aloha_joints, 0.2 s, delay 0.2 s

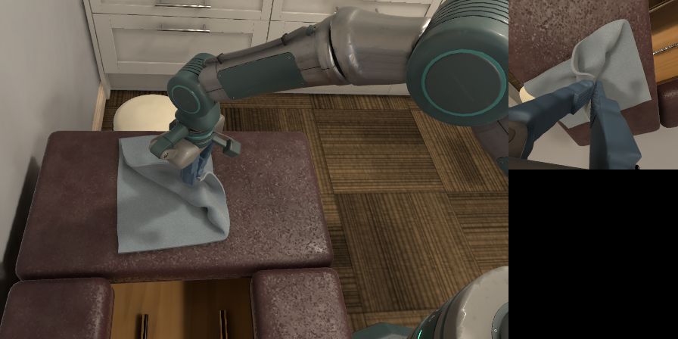R joints -10 49 80 -1 46 6, 692 118 92, 9 1 -100, -9 100 0, 1. Torso joints 9. Camera 327 482 786, 32 -53 -79, -77 -63 11
[-0.180, 0.851, 1.396, -0.014, 0.805, 0.100, 0.01, 0.009]

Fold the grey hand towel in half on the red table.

[-0.285, 0.931, 1.254, -0.012, 0.871, 0.649, 0.00, 0.009]
